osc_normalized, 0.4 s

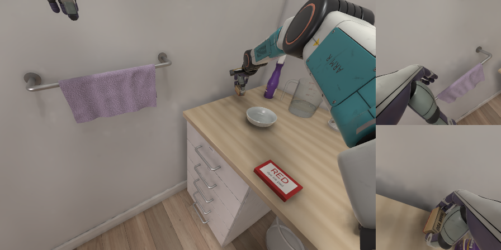R 658 -643 838, -1 -19 -98, 91 -41 7, 58, tips 15 10 123, 22 83 123, 4 83 123, -13 75 119, -28 76 108. L 573 -41 1187, 0 0 -100, -100 0 0, 93, tips 15 10 122, 21 -103 119, 4 -105 123, -13 -106 119, -28 -102 98. Camera 149 -44 1207, 67 -39 -63, -50 -86 0

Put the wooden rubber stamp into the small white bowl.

[-0.386, 0.126, 0.170, -0.002, -0.003, -0.128, 0.08, 0.000, 0.000, 0.000, 0.000, 0.000, 0.000, 0.000, 0.000, 0.000, 0.000, 0.000, 0.000, 0.000, 0.000, 0.000, 0.000, 0.000, 0.000, 0.000, 0.000, 0.000, -1.00, 0.000, 0.000, 0.000, 0.000, 0.000, 0.000, 0.000, 0.000, 0.000, 0.000, 0.000, 0.000, 0.000, 0.000, 0.000]
